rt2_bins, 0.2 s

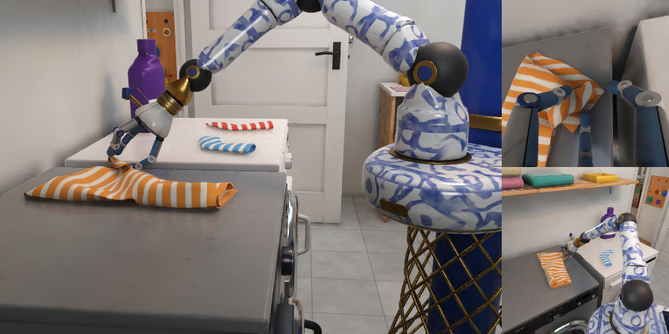R 506 -507 890, 65 -28 -71, -76 -33 -57, 56, tips 0 -32 146, 39 22 147, -27 15 146. Camera 962 535 1181, -60 -75 -28, -78 63 -1

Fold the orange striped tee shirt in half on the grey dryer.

0 125 129 147 127 141 133 171 128 128 128 121 124 128 128 128 128
